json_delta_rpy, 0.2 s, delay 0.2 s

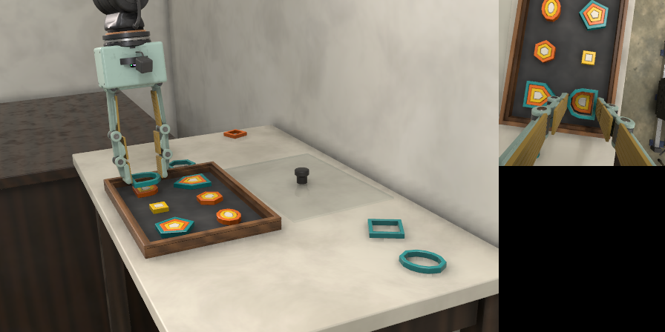R 902 29 58, 0 -15 -99, -100 0 0, 57. Camera 647 -1132 459, 36 87 -33, 92 -39 -3

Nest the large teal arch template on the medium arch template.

{"arm": {"position": {"x": -0.1, "y": 0.5, "z": -1.1}, "rotation": {"roll": 0.0, "pitch": 0.0, "yaw": -0.3}, "grip": 0.27}}
